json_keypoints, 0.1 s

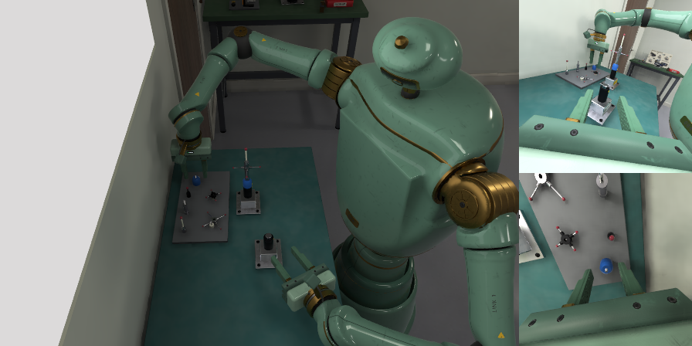R 498 -326 52, 0 1 -100, 93 -36 0, 46. L 400 75 96, 9 -99 -11, -100 -9 0, 44. Base. Camera 665 535 895, -29 -65 -70, -91 41 -1
{"right": {"points": [497.5, -326.5, 171.6, 466.8, -314.1, 51.6, 528.3, -337.7, 51.6]}, "left": {"points": [389.4, 193.9, 108.7, 367.7, 72.3, 96.0, 431.7, 77.8, 96.2]}, "base": [0.0, 0.0, 0.000]}

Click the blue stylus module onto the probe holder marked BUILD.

{"right": {"points": [498.1, -326.6, 154.3, 467.4, -314.5, 34.3, 529.0, -338.1, 34.3]}, "left": {"points": [389.5, 194.1, 108.7, 367.7, 72.4, 96.0, 431.8, 77.9, 96.2]}}
